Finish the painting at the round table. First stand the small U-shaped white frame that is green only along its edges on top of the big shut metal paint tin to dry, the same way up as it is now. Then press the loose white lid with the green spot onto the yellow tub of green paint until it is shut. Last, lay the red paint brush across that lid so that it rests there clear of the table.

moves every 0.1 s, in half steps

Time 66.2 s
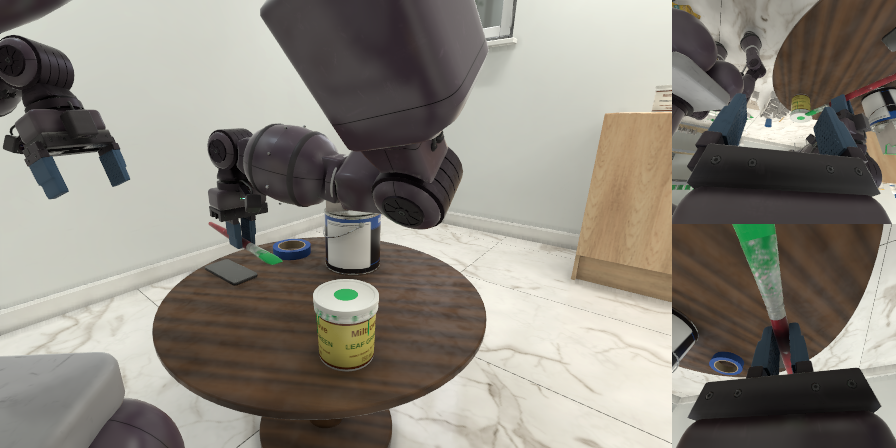C517 R454559409500600501423500436016e526522362 L404525380531594487538500592084e303485385

R596496435
R598498435
R596502435
R594506435
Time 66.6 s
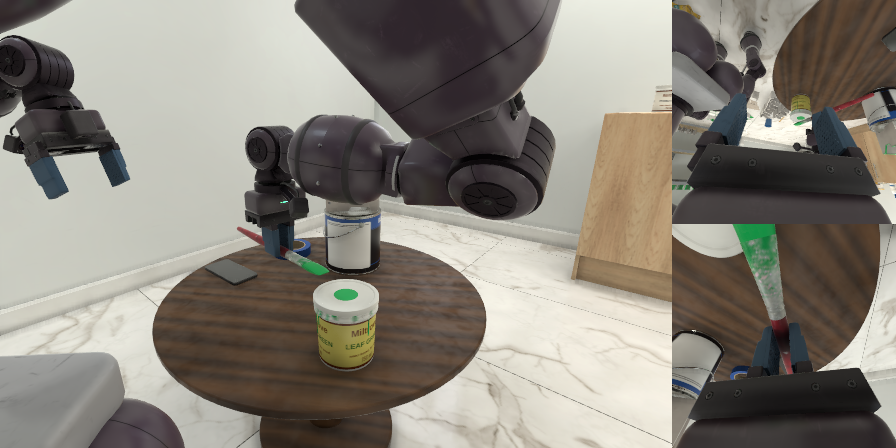C517 R474558395500600501423500436016e545514346 L404525380531594487538500592084e303485385

R594510435
R594512435
R588516439500502500500
R576520448
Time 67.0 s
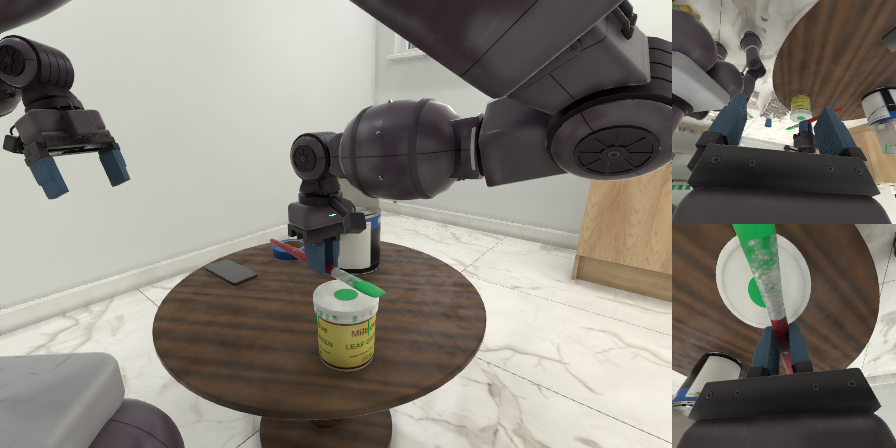C517 R494561382500600500423500436016e561499329 L404525380531594487538500592084e303485385

R548526466
R522528486
R504518496
hold
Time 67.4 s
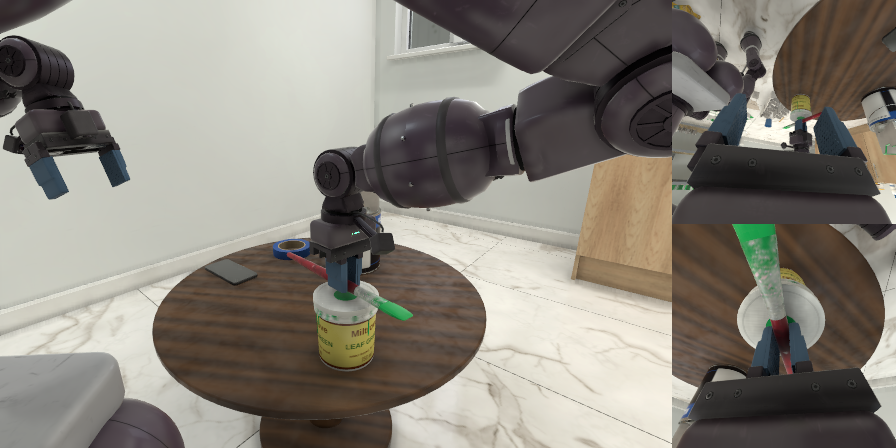C517 R500566377500600500423500437016e564495324 L404526380531594487538500592084e303485385

R500500500
hold
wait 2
R500502500
R500506500
